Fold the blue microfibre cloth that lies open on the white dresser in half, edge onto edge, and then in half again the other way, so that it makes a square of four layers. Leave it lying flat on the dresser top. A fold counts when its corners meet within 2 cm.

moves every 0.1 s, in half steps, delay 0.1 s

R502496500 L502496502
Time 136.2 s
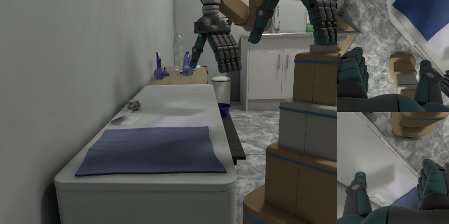C515 R536531539500600500564500423156t500404681i543593684m514593684r486593684l457593684e594491593 L569505433501600500436500577157t500597680i543407683m514407683r486407683l457407683e638466471

hold
hold
R502498502
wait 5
R498496498500500502500 L502498500t500499500i500501500m500501500r500501500l500501500
R481494490495500505500 L491506493495506505500t500494500i500506500m500506500r500506500l500506500
R460492479488500513500 L478514485493514511500t500488500i500512500m500512500r500512500l500512500
R435490468484500518500 L466524480488520517500t500488500i500512500m500512500r500512500l500512500
R422488462481500522500 L457528475485524520500t500490500i500511500m500511500r500511500l500511500
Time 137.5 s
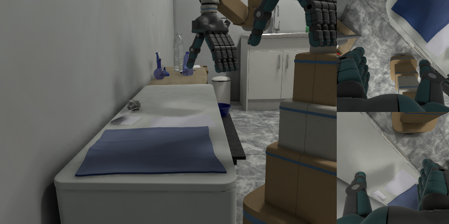C515 R531530536495600496563500423156t500404681i543593684m514593684r486593684l457593684e592491593 L567507432497600498440500580153t500591681i543413684m514413684r486413684l457413684e638466471

R416486460481500524500 L453530472485526522500t500490499i500511500m500511500r500511500l500511500
R418486458479500526500 L455530472485526524500t500490500i500511500m500511500r500511500l500511500
R416484458479500526500 L455532470483526524500t500490500i500511500m500511500r500511500l500511500
R416484458479500526500 L455532470483526524500t500490500i500511500m500511500r500511500l500511500
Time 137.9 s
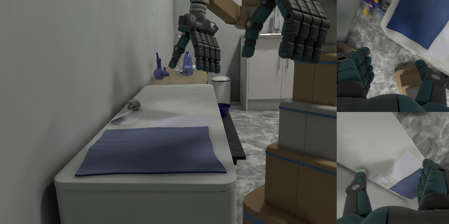C515 R511528526477596482563500423156t500404681i543593684m514593684r486593684l457593684e583488594 L555515424479597489458501591123t500578681i543429684m514429684r486429684l457429684e640468472

R415486457479500526500 L455530470483526524500t500490500i500511500m500511500r500511500l500511500
R416488458479500526500 L457530471485526524500t500490500i500511500m500511500r500511500l500511500
R416486460479500528500 L455530470485526524500t500490500i500511500m500511500r500511500l500511500
R418486460479498528500 L455530468483524524500t500490500i500511500m500511500r500511500l500511500
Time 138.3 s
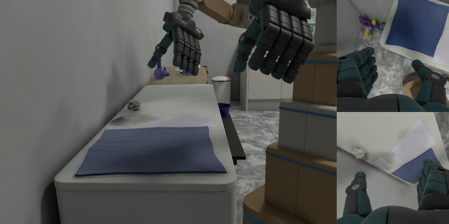C515 R494526518463588470563500422156t500404681i543593684m514593684r486593684l457593684e578486594 L545521419463592485474505596103t500569681i543440684m514440684r486440684l457440684e641469471

R422488460479498526500 L459530471485524524500t500490500i500511500m500511500r500511500l500511500
R430488465481500522500 L463526475487522523500t500490500i500512500m500512500r500512500l500512500
R445488471484500518500 L470518478488516519500t500490500i500512500m500512500r500512500l500512500
R460490479488500515500 L480510485490512513500t500489500i500512500m500512500r500512500l500512500
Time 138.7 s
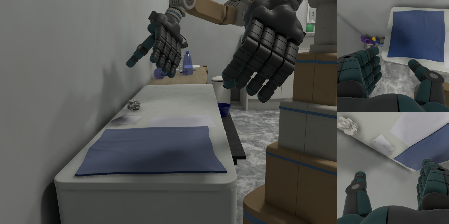C515 R477524509450576458563500423156t500404681i543593684m514593684r486593684l457593684e572483593 L535528412447583485491512599080t500559681i543453684m514453684r486453684l457453684e641466468

R481494492493500509500 L493504493495506507500t500489500i500513500m500513500r500513500l500513500
Lt500489499i500513499m500513499r500513499l500513499
Lt500488499i500513499m500513499r500513499l500513499
R504494500 Lt500488500i500506500m500506500r500506500l500506500
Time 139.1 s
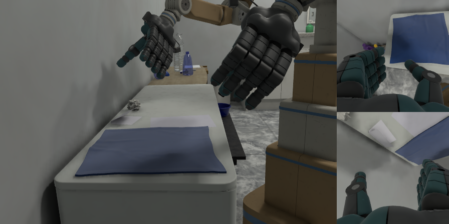C515 R471523506445570454564500423156t500404681i543593684m514593684r486593684l457593684e570482592 L532531410441579485495516599054t500548681i543468684m514468684r486468684l457468684e640465467

Lt500488500i500505500m500505500r500505500l500505500
Lt500488500i500503500m500503500r500503500l500503500
R502498500 L504496502t500487500
Lt500497499i500502500m500502500r500502500l500502500
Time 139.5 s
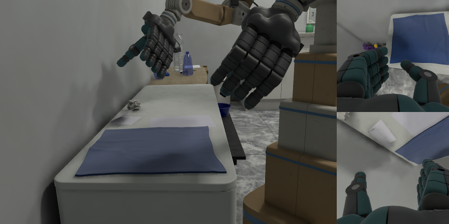C515 R471523506445570454564500423156t500404681i543593684m514593684r486593684l457593684e570482592 L532531410441579484495516599034t500535681i543476683m514476683r486476683l457476683e640465467

Lt500490497i500506499m500506499r500506499l500506499
Lt500496500i500501500m500501500r500501500l500501500
Lt500500502i500495502m500495502r500495502l500495502
Lt500518508i500481505m500481505r500481505l500481505
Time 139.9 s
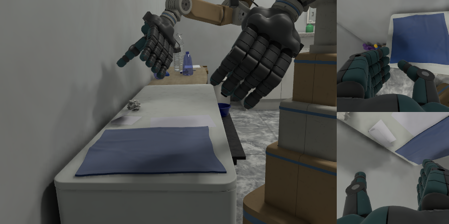C515 R471523506445570454564500423156t500404681i543593684m514593684r486593684l457593684e570482592 L532531410441579484495516599021t500527679i543480683m514480683r486480683l457480683e640465467

Lt500541508i500458506m500458506r500458506l500458506
Lt500559501i500443501m500443501r500443501l500443501
Lt500555495i500448496m500448496r500448496l500448496
hold
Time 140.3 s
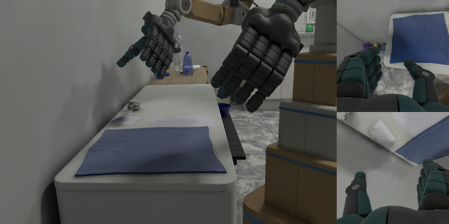C515 R471523506445570454564500423156t500404681i543593684m514593684r486593684l457593684e570482592 L532531410441579484495516599089t500557688i543442690m514442690r486442690l457442690e640465467

Li500483495m500483495r500483495l500483495
Lt500511496
Li500496499m500496499r500496499l500496499
hold
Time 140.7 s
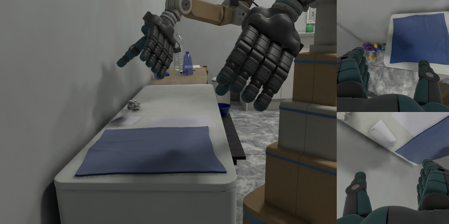C515 R471523506445570454564500423156t500404681i543593684m514593684r486593684l457593684e570482592 L532531410441579484495516599157t500593682i543409684m514409684r486409684l457409684e640465467

L504494502
Re491500491 Le491494493
hold
R502494500e489508491 Le493504493
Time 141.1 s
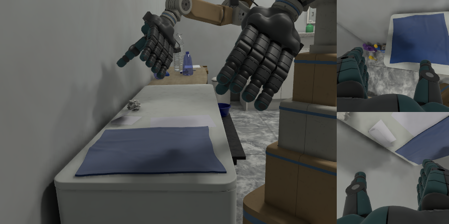C515 R471523506445570454564500423156t500404681i543593684m514593684r486593684l457593684e570483592 L532530410441579484495516599157t500596681i543406683m514406683r486406683l457406683e640465467

Re489510493 Le493508493
Re489514493 Le493512493
Re489514493 Le493510493
Re487516492 L504494502e493514493
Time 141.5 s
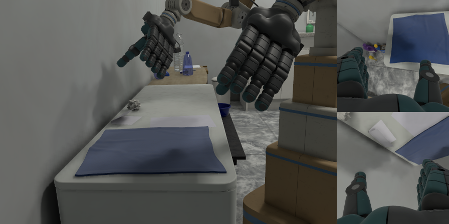C515 R471523506445570454564500423156t500404681i543593684m514593684r486593684l457593684e569486593 L532530410441579484495516599157t500596680i543407684m514407684r486407684l457407684e641470467

Re487520492 Le493518491
Re485522492 Le493520491
Re485524492 Le493522491
Re483524492 Le493524489
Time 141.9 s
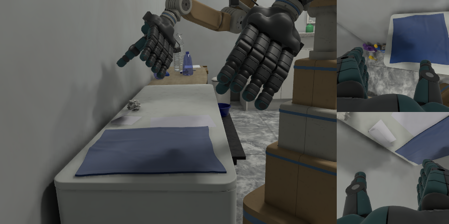C515 R471523506445570454564500423156t500404681i543593684m514593684r486593684l457593684e568491593 L532530410441579484495516599157t500596680i543406684m514407684r486406684l457406684e641476467

R502494500e483526492 Le491526489
Re481528492 Le491526489
Re481528492 Le492526487
Re479528491 L502494500e492526487
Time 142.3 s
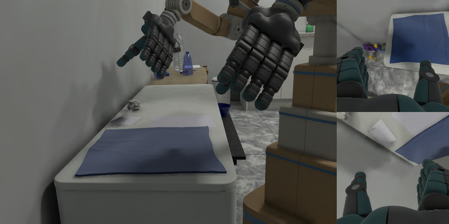C515 R471523506445570454564500423156t500404681i543593684m514593684r486593684l457593684e566498593 L532530410441579484495516599157t500596680i543407684m514407684r486407684l457407684e642484466

Re479528491 Le490528487
Re477528491 Le490528487
Re477528491 Le490528487
R500496500e477528491 Le490526487
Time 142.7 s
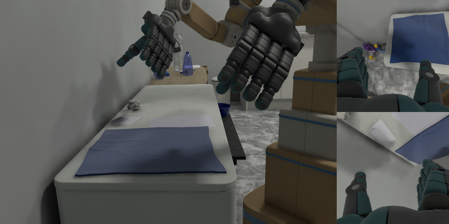C515 R471523506445570454564500423156t500404681i543593684m514593684r486593684l457593684e562505593 L532530410441579484495516599157t500596680i543406684m514406684r486406684l457406684e641492464

Re477526489 Le490526485
Re477526489 Le488524484
Re477526489 Le488524484
Re477526489 Le488524484
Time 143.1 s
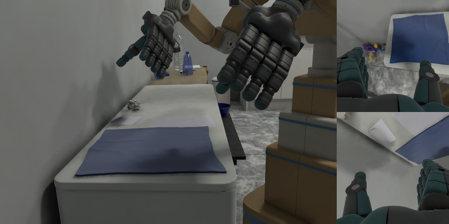C515 R471523506445570454564500423156t500404681i543593684m514593684r486593684l457593684e558512593 L532530410441579484495516599157t500596680i543406684m514406684r486406684l457406684e640500462

Re475524489 Le488524484
Re475524489 L502498500500502500500e488524484
Re475524489 L502496500e488524484
Re475524489 Le486524484
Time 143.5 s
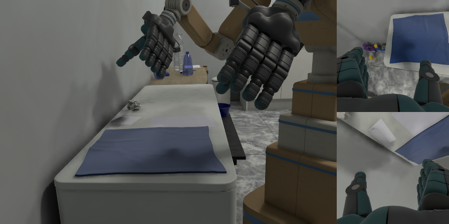C515 R471523506445570454564500423156t500404681i543593684m514593684r486593684l457593684e553518593 L532530410441579484495516599157t500596680i543406684m514406684r486406684l457407684e639507459

Re473522487 Le486524484
Re473522487 Le486524484
Re473522487 Le486524484
Re473522487 Le486524484
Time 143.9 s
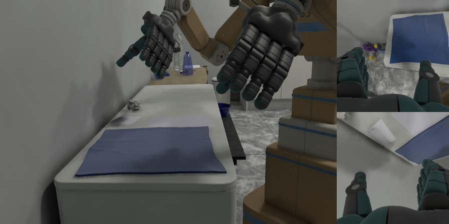C515 R471523506445570454564500423156t500404681i543593684m514593684r486593684l457593684e548523592 L532530410441579484496516599157t500596680i543406684m514406684r486406684l457406684e637513456

Re473520487 Le486522484
R502496500e475518487 L502498500e486520484
Re479516487 Le488516486
Re483512488 Le489512489
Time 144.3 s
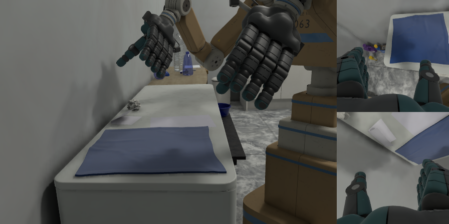C515 R471523506445570454564500423156t500404681i543593684m514593684r486593684l457593684e543528591 L532530410441579484495516599157t500596680i543406684m514406684r486406684l457406684e635520453

R502496500e485510488 Le489510491
Re487510488 L504498500e491510493
Re489510489 Le491508493
hold
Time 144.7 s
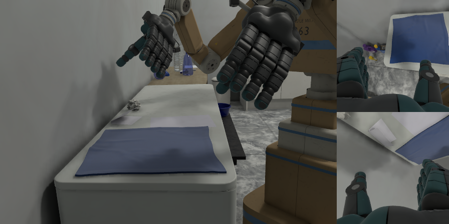C515 R471523506445570454564500423156t500404681i543593684m514593684r486593684l457593684e539531591 L532530410441579484495516599157t500596680i543407684m514407684r486407684l457407684e634523451

Re495506489 Le493502495
R502498500
Re497506490 Le492504497
L502498500
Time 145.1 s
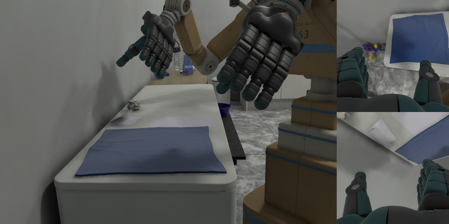C515 R471523506445570454564500423156t500404681i543593684m514593684r486593684l457593684e537532590 L532530410441579485496516599157t500596680i543407684m514407684r486407684l457407684e633525450

hold
hold
hold
hold
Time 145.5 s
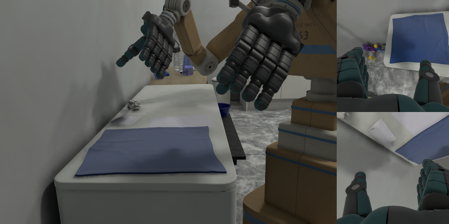C515 R471523506445570454564500423156t500404681i543593684m514593684r486593684l457593684e537532590 L532530410441579485496516599157t500596680i543407684m514407684r486407684l457407684e633525449

R511504491504496498500t500503500i500496500m500496500r500496500l500496500 L502500502504492500500t500496500i500504500m500504500r500504500l500504500
R521512480510490499500t500509500i500491500m500491500r500491500l500491500 L500504504508482499500t500491500i500510500m500510500r500510500l500510500
R528520467514486498500t500511500i500489500m500489500r500489500l500489500 L499508506512474497500t500489500i500512500m500512500r500512500l500512500
R533526462517482496500t500510499i500489499m500489499r500489499l500489499 L499510506515470496500t500490499i500511500m500511500r500511500l500511500
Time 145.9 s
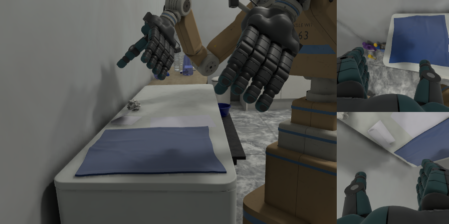C515 R473525503447572455567503426152t500409681i543587684m514587684r486587684l457587684e539533585 L532531410443580483487512598152t500591681i543413684m514413684r486413684l457413684e631525451

R535526460519482496500t500510499i500489500m500489500r500489500l500489500 L499508506515466496500t500490499i500511500m500511500r500511500l500511500
R535528460519482496500t500510499i500489500m500489500r500489500l500489500 L497508506515466494500t500490499i500511500m500511500r500511500l500511500
R535526460517482496500t500510499i500488500m500488500r500488500l500488500 L497510506515468496500t500490499i500511499m500511499r500511499l500511499
R535526460517482496500t500511500i500489500m500489500r500489500l500489500 L497510506515468496500t500489500i500511500m500511500r500511500l500511500
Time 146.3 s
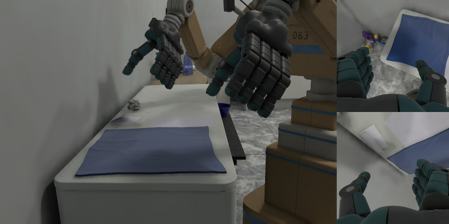C515 R479531496454579458576509435129t500419681i543575684m514575684r486575684l457575684e542534576 L531534411449584479466503594130t500581681i543425684m514425684r486425684l457425684e628524454

R535526462519482496500t500511500i500489500m500489500r500489500l500489500 L499510508515466496500t500489500i500511500m500511500r500511500l500511500
R535524462519482496500t500512500i500489500m500489500r500489500l500489500 L497508508515466496500t500489500i500512500m500512500r500512500l500512500
R536524466517482496500t500511500i500489500m500489500r500489500l500489500 L499510506515468496500t500489500i500511500m500511500r500511500l500511500
R536524466517482494500t500511500i500489500m500489500r500489500l500489500 L497508506515468496500t500489500i500512500m500512500r500512500l500512500
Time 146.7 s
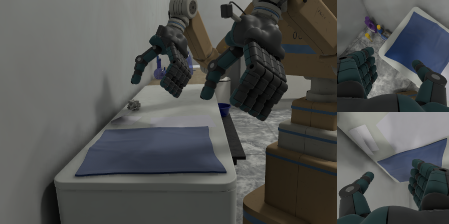C515 R486538487462585464584515448104t500431681i543561684m514561684r486561684l457561684e547534564 L530537413458588477443494582105t500569681i543439684m514439684r486439684l457439684e623522456

R536524466517482492500t500511500i500488500m500488500r500488500l500488500 L499510506515468494500t500489500i500512500m500512500r500512500l500512500
R537522464515482490500t500511500i500488500m500488500r500488500l500488500 L497508506515468494500t500489500i500512500m500512500r500512500l500512500
R538522466515484490500t500511500i500488500m500488500r500488500l500488500 L497510506515466496500t500489500i500512500m500512500r500512500l500512500
R538520468517484490500t500512500i500488500m500488500r500488500l500488500 L497508508515466496500t500489500i500512500m500512500r500512500l500512500
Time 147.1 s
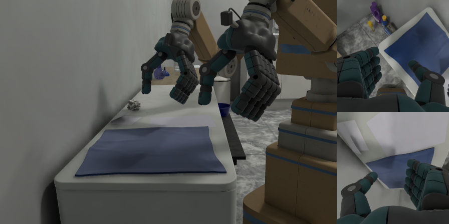C515 R494544480472591470591516462079t500442681i543548684m514548684r486548684l457548684e551532555 L529539413467592478425489565080t500558681i543453684m514453684r486453684l457453684e619517458

R538518470517484490500t500512500i500488500m500488500r500488500l500488500 L499510506515468496500t500488500i500512500m500512500r500512500l500512500
R538518472515484490500t500512500i500487500m500487500r500487500l500487500 L499508506515468496500t500488500i500513500m500513500r500513500l500513500
R535518474515482490500t500512500i500487500m500487500r500487500l500487500 L499510506515466496500t500488500i500513500m500513500r500513500l500513500
R533516476515482490500t500512500i500494500m500494500r500494500l500494500 L499508506515468496500t500488500i500506500m500506500r500506500l500506500
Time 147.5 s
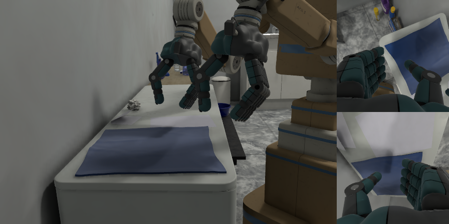C515 R501549473482596480596513475053t500454681i543533684m514533684r486533684l457533684e554527546 L529542414475595482411485542054t500546681i543467684m514467684r486467684l457467684e615511458

R535514478515484490500t500513500i500494500m500494500r500494500l500494500 L499508506515468496500t500487500i500506500m500506500r500506500l500506500
R541514479513486490500t500513500 L499508506515468496500t500487500
R547516479511488489500t500503499i500497499m500497499r500497499l500497499 L499506506514470498500t500497499i500503499m500503499r500503499l500503499
R551518482509488489500t500510496i500494498m500494498r500494498l500494498 L501506506512472497500t500490496i500506498m500506498r500506498l500506498
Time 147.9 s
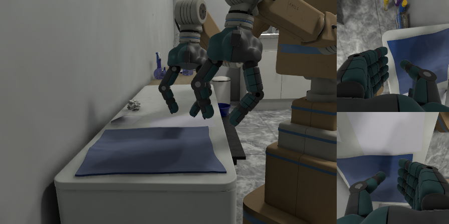C515 R509553468491599490599507488031t500467681i543524684m514524684r486524684l457524684e556521539 L528545415483598487403485517032t500534681i543476684m514476684r486476684l457476684e612504458

R546516487505490491500t500505500i500499500m500499500r500499500l500499500 L503504506510476497500t500495500i500501500m500501500r500501500l500501500
R535510494503494492500t500508498i500498499m500498499r500498499l500498499 L503502506506484499500t500493499i500502500m500502500r500502500l500502500
R520504498502496496500t500513496i500496499m500496499r500496499l500496499 L503498504502492500500t500487496i500504499m500504499r500504499l500504499
R508498501t500499501i500501501m500501501r500501501l500501501 Lt500499500i500498500m500498500r500498500l500498500
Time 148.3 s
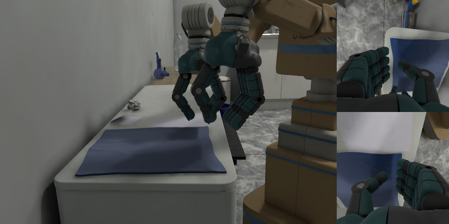C515 R518557464499600495600501495022t500474679i543521683m514521683r486521683l457521683e559519535 L527547416487599492401487498023t500527680i543479683m514479683r486479683l457479683e610498458

Rt500503500i500499500m500499500r500499500l500499500 L505496505500500500500t500501502
Rt500495503i500503501m500503501r500503501l500503501
Lt500503502
hold
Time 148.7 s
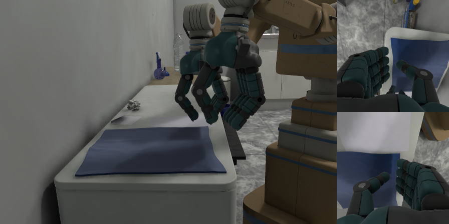C515 R519557464499600495600500496017t500477679i543520683m514520683r486520683l457520683e560519535 L527547416487599493401487497021t500525680i543478683m514478683r486478683l457478683e609498458

R502494504
R503494506t500499500
R503494504
hold
